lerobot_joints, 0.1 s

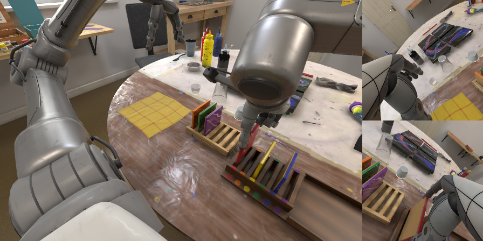R joints 114 20 -70 102 -103 96 -77, 431 165 128, 0 0 -100, 100 5 0, 58, tips 11 1 134, 17 102 136, 7 48 68, -11 46 60. L joints 8 92 41 120 96 -99 34, 444 507 263, 0 0 -100, -100 0 0, 104, tips 9 10 133, 25 -112 135, 7 -113 135, -11 -113 131. Torso joints 455. Base. Head 48 40. Camera 110 66 413, 51 56 -65, 74 -67 0
{"right_j1.pos": 114.0, "right_j2.pos": 19.5, "right_j3.pos": -70.4, "right_j4.pos": 101.6, "right_j5.pos": -102.8, "right_j6.pos": 95.7, "right_j7.pos": -77.1, "right_grip.pos": 55, "right_thumb_x.pos": 10.6, "right_thumb_y.pos": 1.4, "right_thumb_z.pos": 133.7, "right_index_x.pos": 16.7, "right_index_y.pos": 101.8, "right_index_z.pos": 135.8, "right_middle_x.pos": 6.7, "right_middle_y.pos": 48.5, "right_middle_z.pos": 67.9, "right_ring_x.pos": -10.7, "right_ring_y.pos": 46.2, "right_ring_z.pos": 60.1, "left_j1.pos": 7.7, "left_j2.pos": 91.8, "left_j3.pos": 40.5, "left_j4.pos": 120.4, "left_j5.pos": 95.7, "left_j6.pos": -99.2, "left_j7.pos": 33.6, "left_grip.pos": 100, "left_thumb_x.pos": 8.8, "left_thumb_y.pos": 9.9, "left_thumb_z.pos": 133.1, "left_index_x.pos": 24.9, "left_index_y.pos": -112.5, "left_index_z.pos": 134.8, "left_middle_x.pos": 6.5, "left_middle_y.pos": -112.6, "left_middle_z.pos": 135.3, "left_ring_x.pos": -11.4, "left_ring_y.pos": -113.2, "left_ring_z.pos": 131.3, "t1.pos": 455.2, "forward.pos": 0.0, "left.pos": 0.0, "turn_left.pos": 0.0, "pan.pos": 48.1, "tilt.pos": 40.4}

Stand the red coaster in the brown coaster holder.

{"right_j1.pos": 113.9, "right_j2.pos": 19.5, "right_j3.pos": -70.4, "right_j4.pos": 102.1, "right_j5.pos": -102.8, "right_j6.pos": 95.8, "right_j7.pos": -76.7, "right_grip.pos": 41, "right_thumb_x.pos": 11.5, "right_thumb_y.pos": 20.3, "right_thumb_z.pos": 133.8, "right_index_x.pos": 17.1, "right_index_y.pos": 84.3, "right_index_z.pos": 137.4, "right_middle_x.pos": 6.7, "right_middle_y.pos": 48.0, "right_middle_z.pos": 68.3, "right_ring_x.pos": -10.6, "right_ring_y.pos": 45.4, "right_ring_z.pos": 60.7, "left_j1.pos": 7.7, "left_j2.pos": 91.8, "left_j3.pos": 40.5, "left_j4.pos": 120.4, "left_j5.pos": 95.7, "left_j6.pos": -99.2, "left_j7.pos": 33.6, "left_grip.pos": 100, "left_thumb_x.pos": 8.8, "left_thumb_y.pos": 9.9, "left_thumb_z.pos": 133.1, "left_index_x.pos": 24.9, "left_index_y.pos": -112.5, "left_index_z.pos": 134.8, "left_middle_x.pos": 6.5, "left_middle_y.pos": -112.6, "left_middle_z.pos": 135.3, "left_ring_x.pos": -11.4, "left_ring_y.pos": -113.2, "left_ring_z.pos": 131.3, "t1.pos": 455.2, "forward.pos": 0.0, "left.pos": 0.0, "turn_left.pos": 0.0, "pan.pos": 48.1, "tilt.pos": 40.4}
